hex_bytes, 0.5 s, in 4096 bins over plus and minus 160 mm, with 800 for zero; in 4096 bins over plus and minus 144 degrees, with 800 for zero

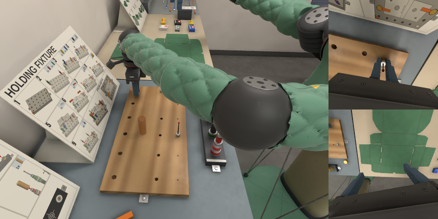R 53 243 985, 0 100 0, -22 0 98, 110. L -112 497 659, 0 100 0, 4 0 100, 14. Base. Camera 516, 0 67 74, 100 -1 0

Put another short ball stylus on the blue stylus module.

8007FA7FD8008008000004496275928047FE6F9FFF800800800
